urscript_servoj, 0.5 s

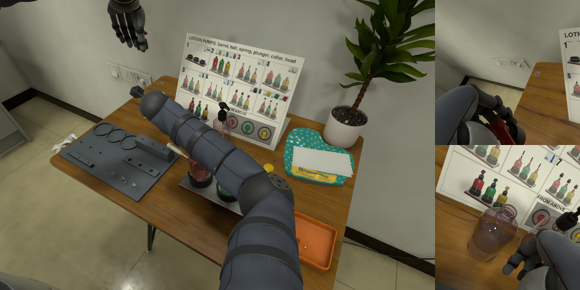R joints 65 -3 -73 74 28 -91 89, 585 107 77, -3 15 -99, 95 -32 -8, 11, tips 15 28 124, 15 65 125, 7 44 74, -10 40 66, -21 39 59. L joints 116 31 -104 78 75 -93 87, 652 235 331, 0 0 -100, -71 -70 0, 21, tips 16 -28 125, 23 -65 126, 3 -62 125, -13 -57 121, -28 -60 109. Torso joints 621. Base. Camera 136 -197 604, 64 27 -72, 37 -93 -1
servoj([1.1280, -0.0516, -1.2691, 1.2953, 0.4825, -1.5922, 1.5528]) # right
rq_move(225) # right
set_thumb([0.015, 0.028, 0.124]) # right
set_index([0.015, 0.065, 0.125]) # right
set_middle([0.007, 0.044, 0.074]) # right
set_ring([-0.010, 0.040, 0.066]) # right
set_little([-0.021, 0.039, 0.059]) # right
servoj([2.0270, 0.5355, -1.8221, 1.3554, 1.3085, -1.6264, 1.5165]) # left
rq_move(200) # left
set_thumb([0.016, -0.028, 0.125]) # left
set_index([0.023, -0.065, 0.126]) # left
set_middle([0.003, -0.062, 0.125]) # left
set_ring([-0.013, -0.057, 0.121]) # left
set_little([-0.028, -0.060, 0.109]) # left
set_torso([0.621])
set_base([0.000, 0.000, 0.0000])

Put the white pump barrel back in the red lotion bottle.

servoj([1.1370, -0.0516, -1.2825, 1.2866, 0.5053, -1.5824, 1.5459]) # right
rq_move(220) # right
set_thumb([0.015, 0.026, 0.124]) # right
set_index([0.015, 0.067, 0.125]) # right
set_ring([-0.010, 0.040, 0.065]) # right
servoj([2.0260, 0.5360, -1.8224, 1.3568, 1.3081, -1.6256, 1.5177]) # left
rq_move(240) # left
set_thumb([0.019, -0.052, 0.116]) # left
set_index([0.020, -0.046, 0.119]) # left
set_middle([0.004, -0.059, 0.124]) # left
set_ring([-0.013, -0.058, 0.121]) # left
